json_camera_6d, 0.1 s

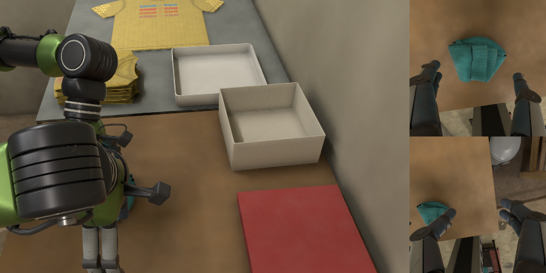R -125 146 537, 1 73 68, -2 68 -73, 79, tips 0 -49 146, 12 48 147, -12 47 147. L -208 81 741, 1 73 68, -21 67 -71, 126, tips 0 75 146, 12 -74 147, -12 -74 147. Base. Camera 636, -1 -73 -68
{"right": {"position": [-0.125, 0.146, 0.537], "rotation": [1.000, 0.007, -0.021, -0.020, 0.679, -0.734], "gripper": 0.079, "thumb": [0.000, -0.049, 0.146], "index": [0.012, 0.048, 0.147], "middle": [-0.012, 0.047, 0.147]}, "left": {"position": [-0.208, 0.081, 0.741], "rotation": [0.977, 0.140, -0.161, -0.213, 0.667, -0.714], "gripper": 0.126, "thumb": [0.000, 0.075, 0.146], "index": [0.012, -0.074, 0.147], "middle": [-0.012, -0.074, 0.147]}, "base": [0.000, 0.000, 0.000]}

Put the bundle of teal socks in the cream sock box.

{"right": {"position": [-0.124, 0.146, 0.537], "rotation": [1.000, 0.007, -0.021, -0.020, 0.679, -0.734], "gripper": 0.080, "thumb": [0.000, -0.050, 0.146], "index": [0.012, 0.048, 0.147], "middle": [-0.012, 0.048, 0.147]}, "left": {"position": [-0.210, 0.110, 0.770], "rotation": [0.979, 0.135, -0.155, -0.205, 0.669, -0.715], "gripper": 0.126, "thumb": [0.000, 0.075, 0.146], "index": [0.012, -0.073, 0.147], "middle": [-0.012, -0.074, 0.147]}, "base": [0.000, 0.000, 0.000]}
